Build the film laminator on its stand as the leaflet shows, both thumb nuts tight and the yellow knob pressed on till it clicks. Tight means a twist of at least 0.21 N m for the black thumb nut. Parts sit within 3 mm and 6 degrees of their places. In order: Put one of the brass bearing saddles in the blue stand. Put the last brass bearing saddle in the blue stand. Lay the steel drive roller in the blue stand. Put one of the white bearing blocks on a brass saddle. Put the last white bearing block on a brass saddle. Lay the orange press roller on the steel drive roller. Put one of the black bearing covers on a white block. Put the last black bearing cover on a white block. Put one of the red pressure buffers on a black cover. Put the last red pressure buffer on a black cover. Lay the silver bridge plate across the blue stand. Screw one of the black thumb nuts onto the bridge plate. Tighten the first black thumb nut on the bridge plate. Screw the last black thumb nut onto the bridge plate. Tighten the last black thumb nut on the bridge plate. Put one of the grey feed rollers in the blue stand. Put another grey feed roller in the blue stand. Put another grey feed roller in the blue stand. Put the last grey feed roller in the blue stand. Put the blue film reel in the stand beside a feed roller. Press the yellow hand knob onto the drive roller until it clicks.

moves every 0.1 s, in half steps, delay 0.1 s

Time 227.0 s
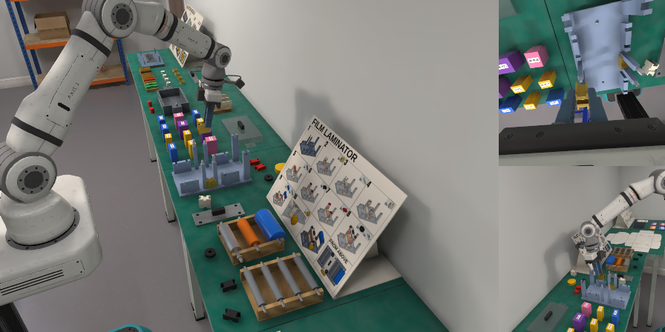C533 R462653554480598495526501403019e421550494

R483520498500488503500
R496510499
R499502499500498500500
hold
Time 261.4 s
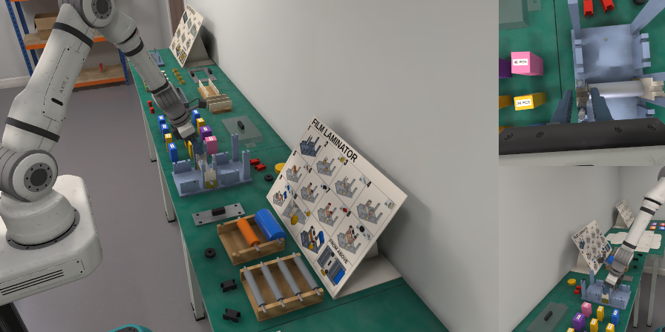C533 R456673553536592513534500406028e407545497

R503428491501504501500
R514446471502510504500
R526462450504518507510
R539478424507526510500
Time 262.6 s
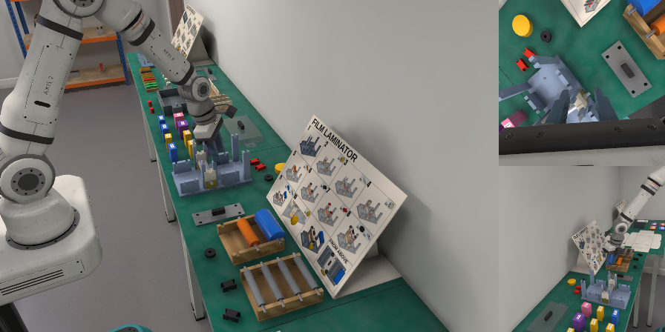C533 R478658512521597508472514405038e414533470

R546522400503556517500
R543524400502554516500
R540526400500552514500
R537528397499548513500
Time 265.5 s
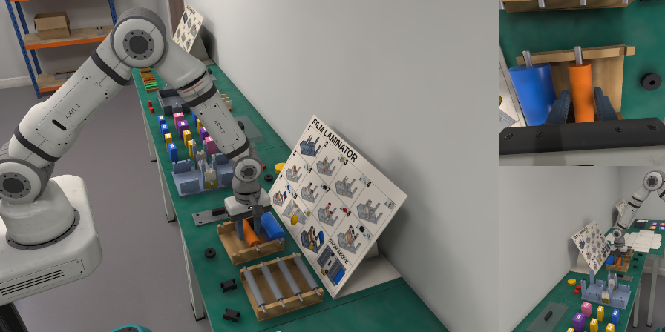C533 R498689459501600500408501462038e447552451

hold
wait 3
R501498501500500500490
hold
hold
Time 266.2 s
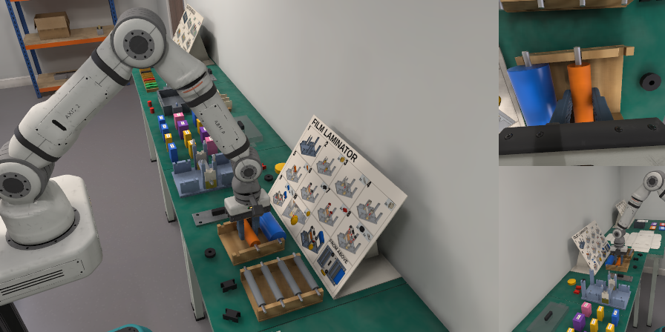C533 R498689459501600500408501462029e447552451

R500500500
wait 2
R500484500
R499468501
R496454507
R488452519
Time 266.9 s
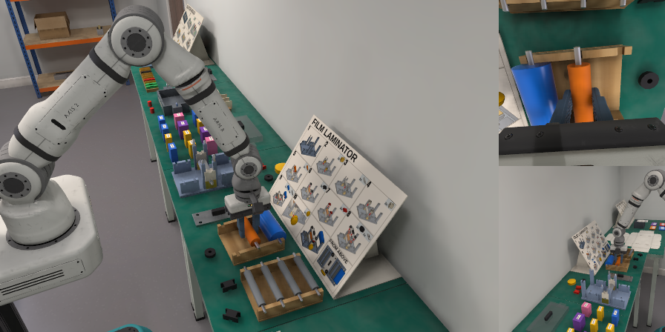C533 R498686459501600500408501462029e446551451

R475458540
R462464560500502500500
R452462576
R448452583500502500500
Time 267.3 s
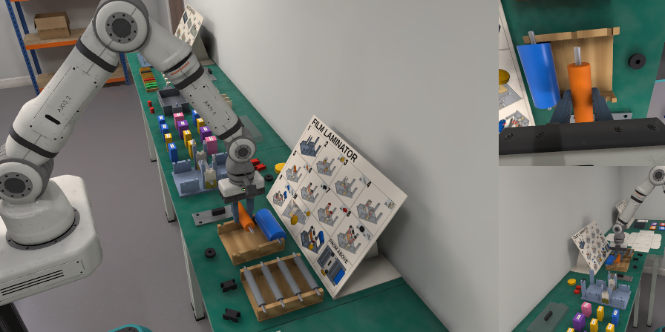C533 R493678466501600500407501462029e438544454

R448444586500502500500
R448442586
R453446590501504501500
R455450593
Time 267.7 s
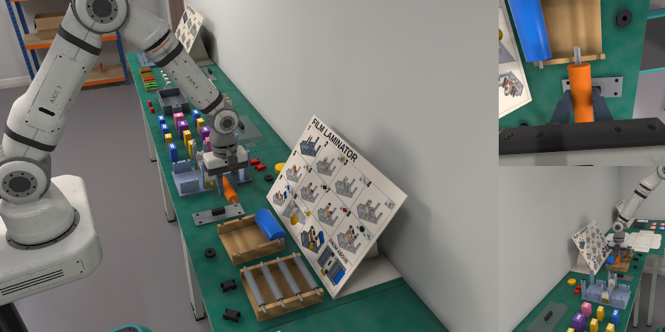C533 R482667483502600499407502464029e427537462

R458458596
R460466600500502500500
R463474603
R463482606501502501500
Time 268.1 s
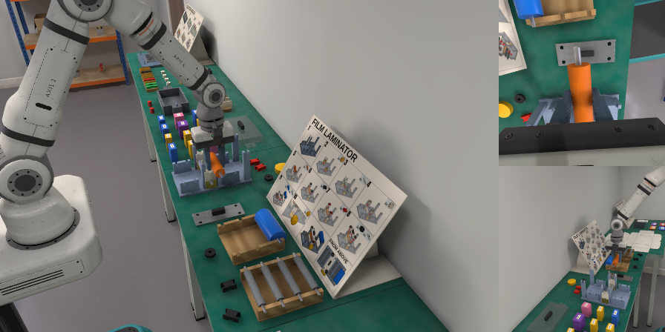C533 R473659503502600500406501466029e418534468

R463494606
R464504604
R470514593
R475522578
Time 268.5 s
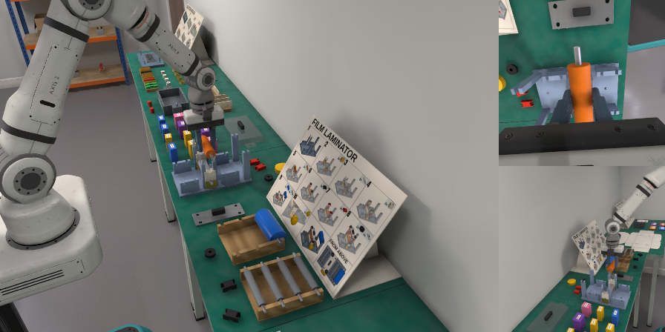C533 R467657521501600500406501466029e414536478

R486536553
R494548530
R497558511
R497556503
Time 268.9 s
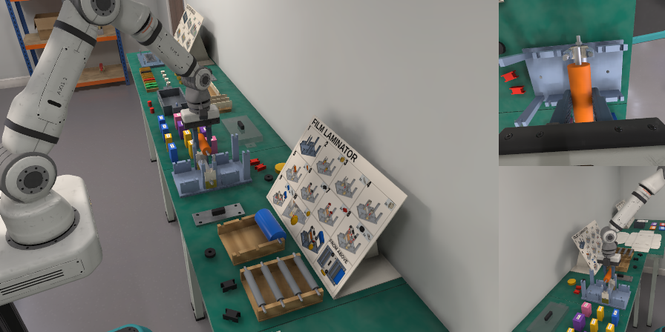C533 R462664536501600500406501466029e416542487

R497544500
R500526500
R500512500
hold
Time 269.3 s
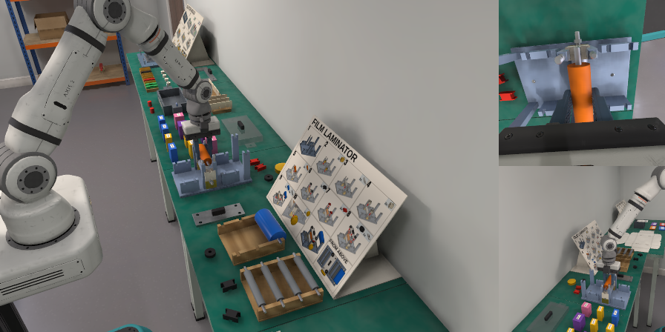C533 R462673536501600500406501467029e419546491

hold
hold
R500500497
R501502496499500499500
R500508497
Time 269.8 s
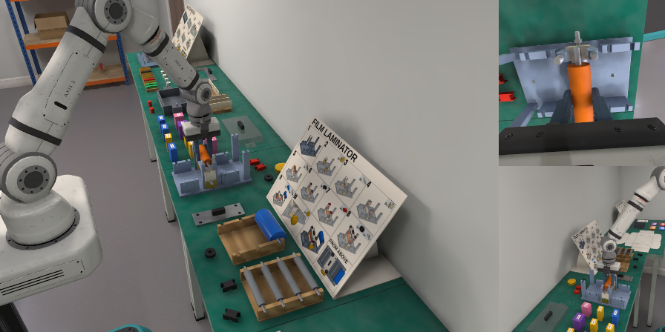C533 R462674536501600500406501466029e419546491

R500512500
R500518500
R501518499
R500514500
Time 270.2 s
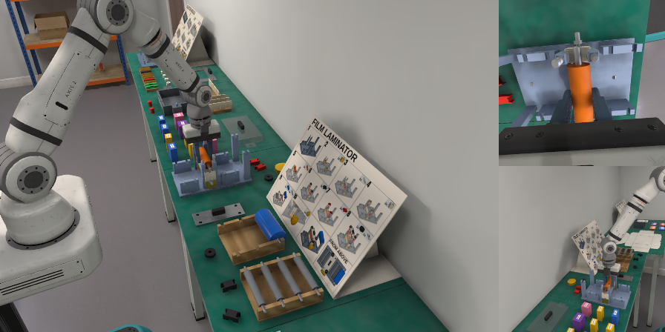C533 R462676536502600499406501466029e420548492

R500508500
R500504500
hold
hold
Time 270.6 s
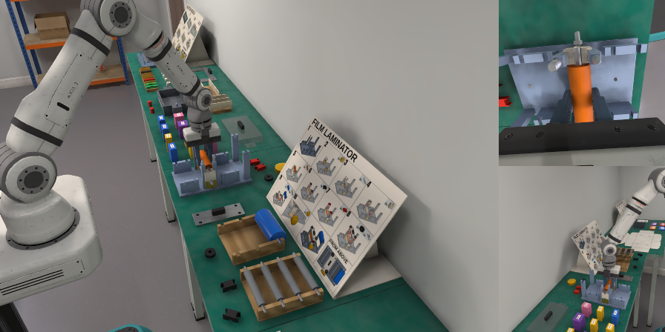C533 R462679536502600500406501466029e421549493

hold
R500500500500500500514
R500500500500500500510
hold
hold
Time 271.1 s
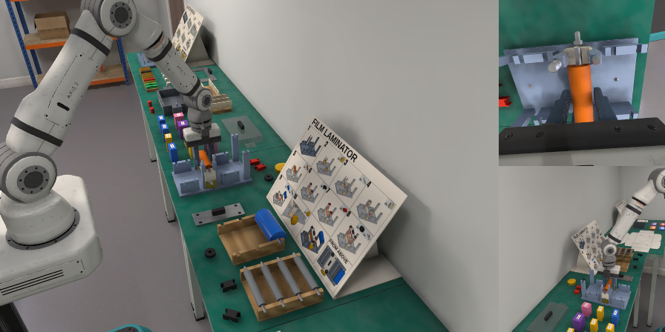C533 R462679536501600500406501466040e421549493

R499492499
R499478499
R499456499
R497436500
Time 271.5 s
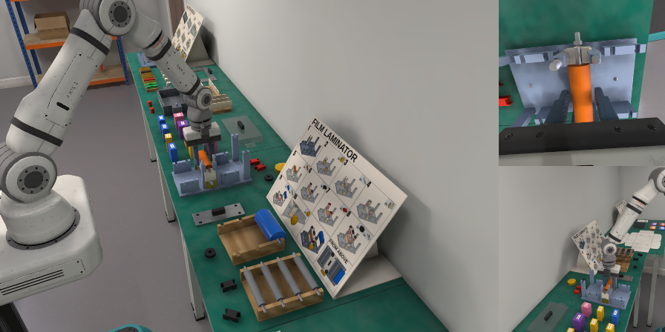C533 R462678536501600500406501466039e420548492

R498428490500502500500
R499430475500504500500
R502440446499510501495
R502452419500518500500
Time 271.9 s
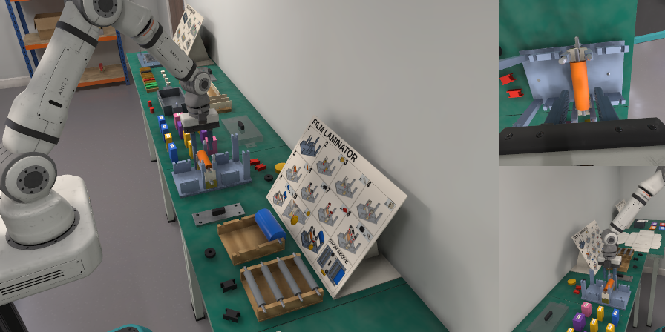C533 R462664534502600500405502468039e415541485

R506468398500528500500
R509484389500534500500
R513498388499536501500
R516510388499540501500
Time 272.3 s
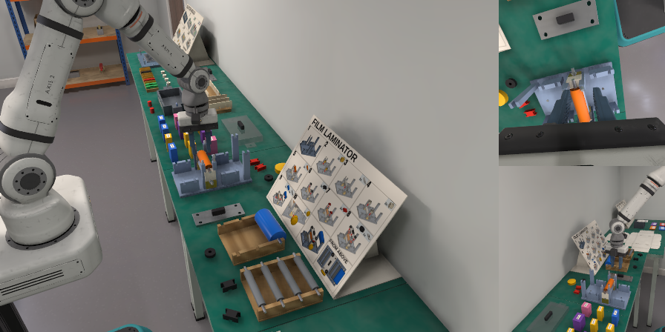C533 R463657517502600500402502481034e412533473

R519516388500544500500
R524520391499546499500
R526524392497546500500
R526528395499548501500
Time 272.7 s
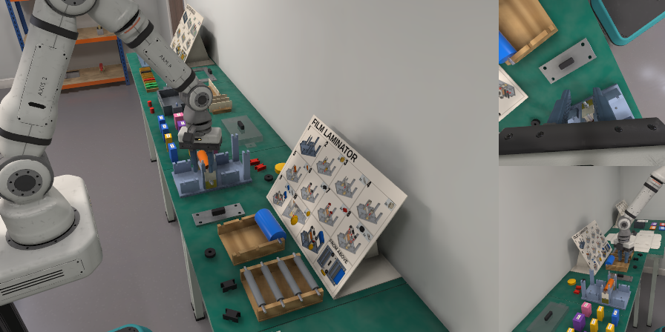C533 R467659491501600500401501515034e414530463

R526530395500550500500
R525530396499550499500
R523530395499548499500
R523530395499548499500
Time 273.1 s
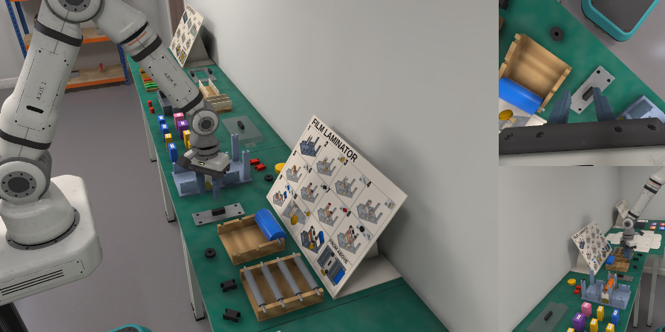C533 R471665470501600500412501547034e420532455

R522530393500548500500
R522528393497546500500
R519530393497542500500
R517530392499540499500
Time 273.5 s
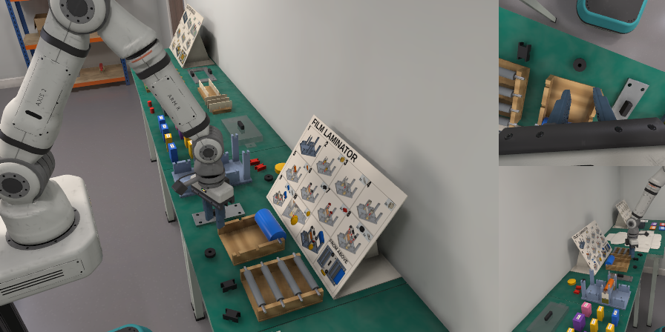C533 R475671448500600499433500574034e427535445

R515532395500536500500
R513532402500532500500
R509532418497524500500
R506530436497518500500
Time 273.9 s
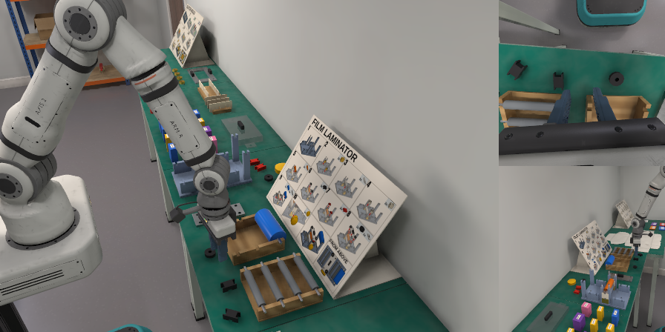C533 R478678427500600500454500589034e433539433

R503526456499512499500
R504522476
R501516490500502500500
hold
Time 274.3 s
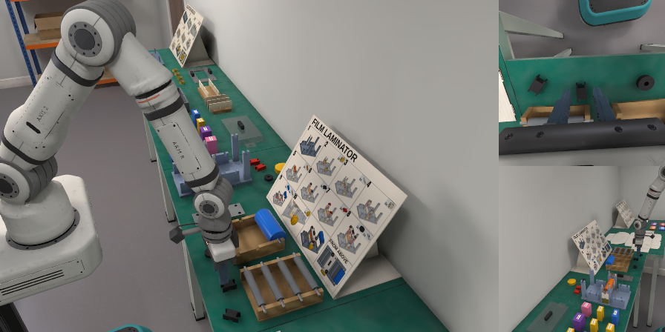C533 R479683417500600499463501593034e437543427

hold
hold
hold
R500510500
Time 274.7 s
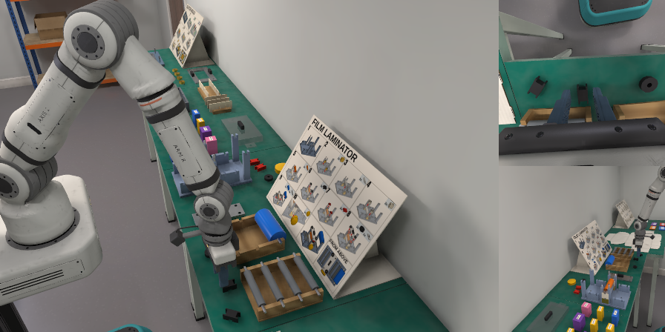C533 R479684417500600499463501593034e438544426

R499522499
R499530499500502500500
R499532501
R499526501
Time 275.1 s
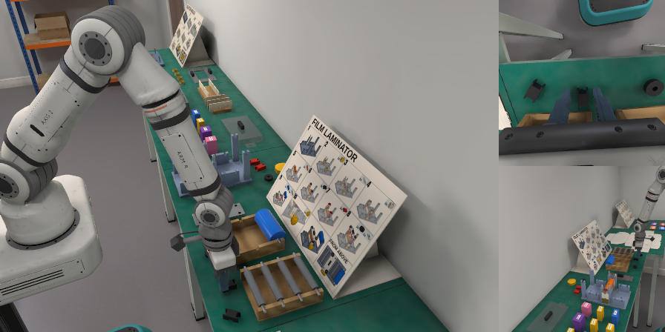C533 R479689417500600499464501593034e441546426

R500518500
hold
hold
hold
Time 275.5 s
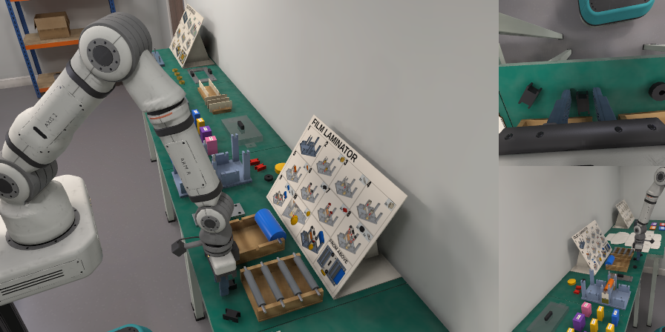C533 R479692417500600499464501593034e444549425

R500500500500500500476
hold
hold
hold
hold
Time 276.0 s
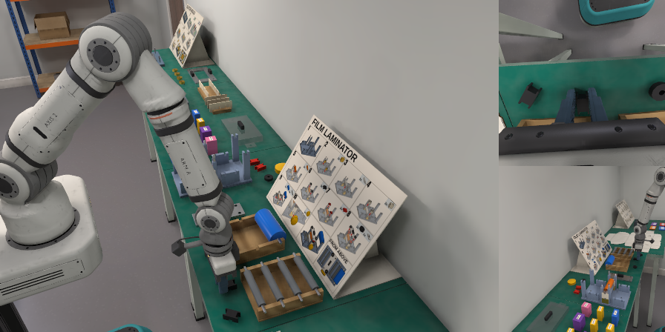C533 R479692417500600499464501593019e444549425

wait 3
R499484501
R496466504
R485454519
R473452540
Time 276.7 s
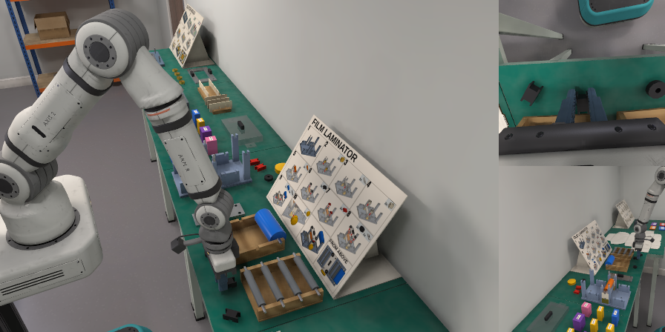C533 R479689417500600499464501593018e441547426

R465454569
R462456589
R473456601
R485456608
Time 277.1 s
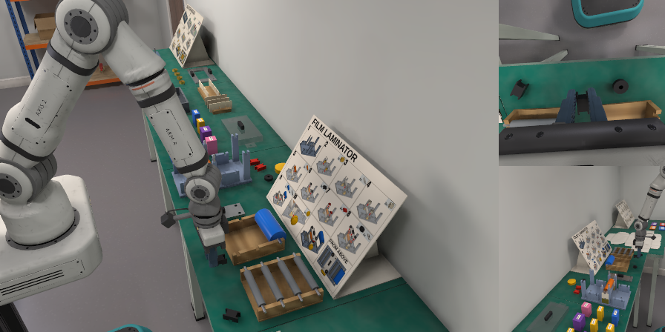C533 R472680429500600499464501593018e432538434

R498456612
R504456612500502500500
R505456613
R504460614
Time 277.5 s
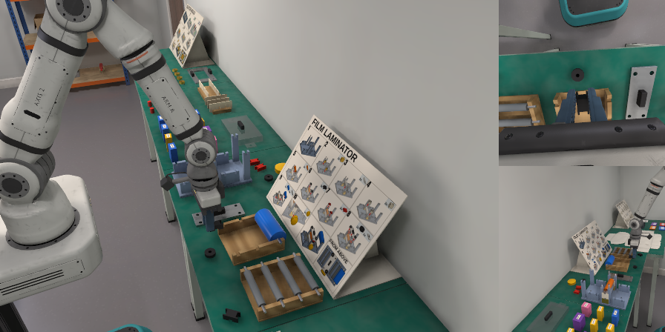C533 R470671451500600498464502593018e424533447

R500462616503502500500
R497464616
R493466615
R488470616
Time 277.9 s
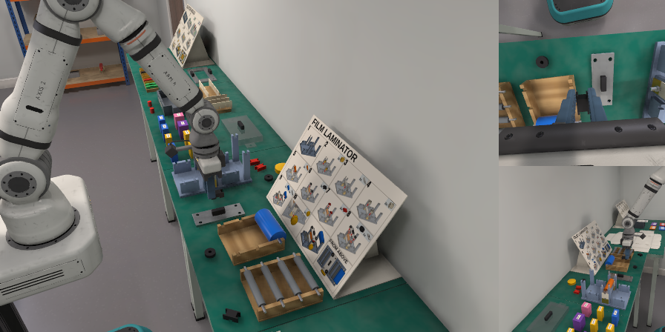C533 R470663475500600498465502594018e418531456

R483476616501502501500
R480480616
R476486612
R474490605
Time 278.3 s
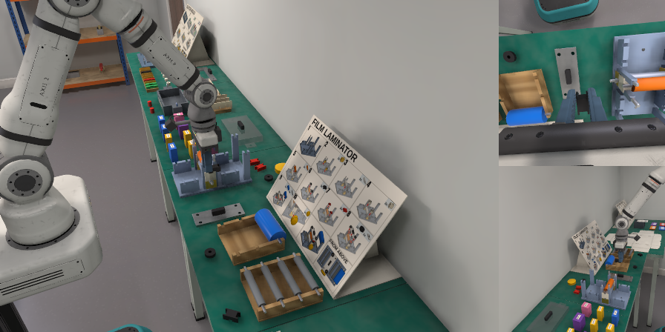C533 R466658498500600498466502594018e414531466

R477500588
R480508570
R485514544
R492514523
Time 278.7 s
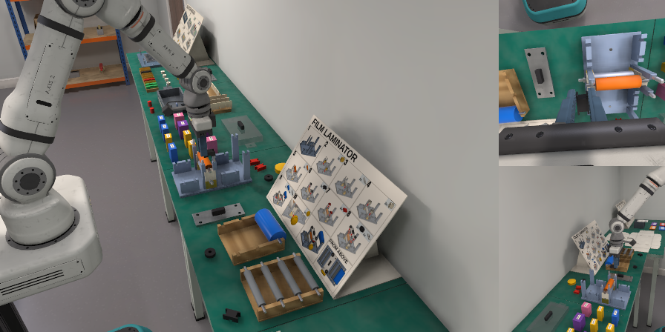C533 R462657515500600498466502594018e413534474

R497508509
hold
hold
R499500499
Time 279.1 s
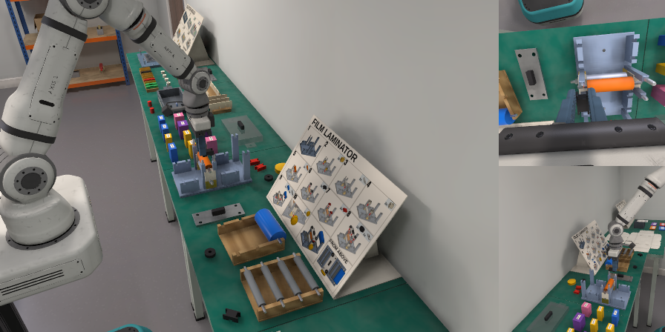C533 R460659519500600499466501594018e413535477

R499502499
R500508500
R500514500500502500500
R499522501
R499524501
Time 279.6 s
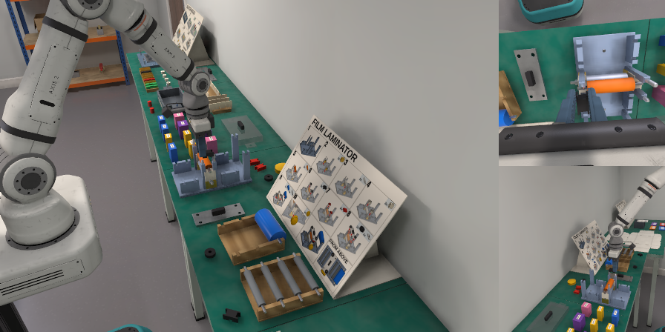C533 R460661519500600499467501594018e414536477

R499522501
R500514500
R500508500
hold
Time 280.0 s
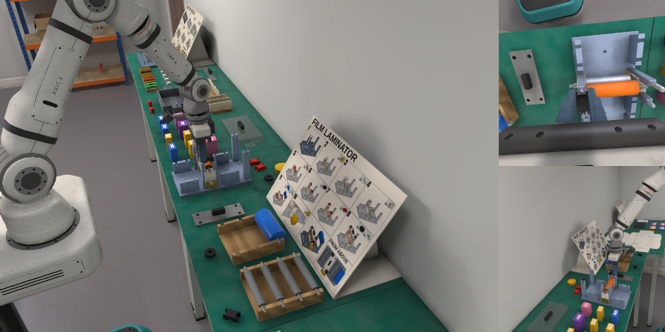C533 R460665520500600499467501594018e416537479

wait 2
R501500499
hold
R501504499
R500508500
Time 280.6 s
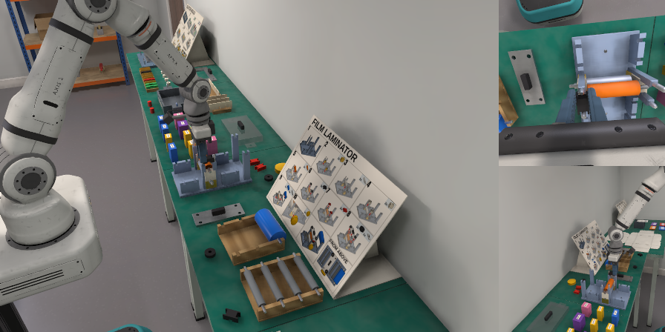C533 R460665519500600499467501594018e416538479

R500516500
R500522500
R501528499
R501528499
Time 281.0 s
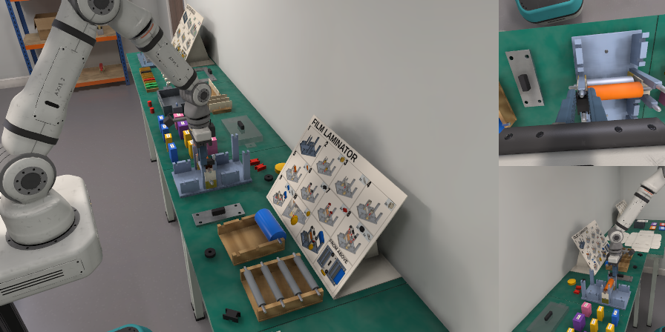C533 R460668519500600499467501594018e417539481

R501522499
R500514500499500499500
hold
hold
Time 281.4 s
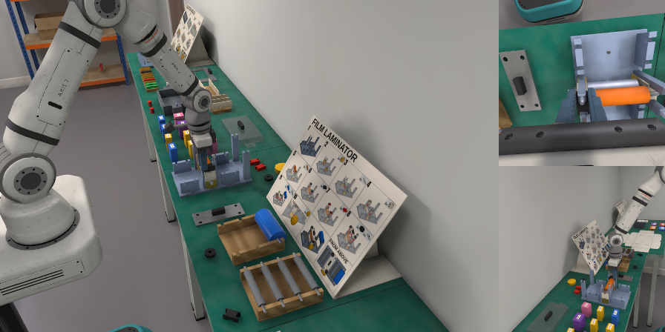C533 R460673519500600499467501594018e419541482

hold
R501500499500500500514
R501500499500500500510
hold
hold
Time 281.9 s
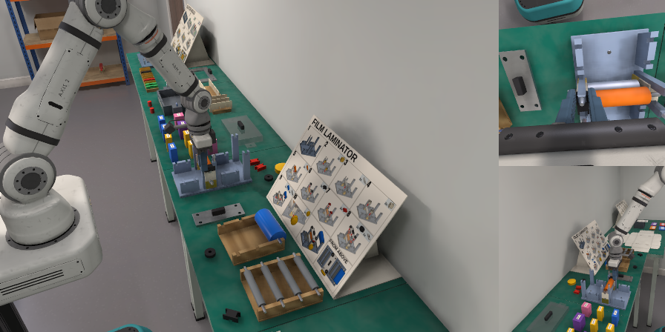C533 R460673519500600499467501594023e420541483

R499496501
R499484501
R500468500
R500452500
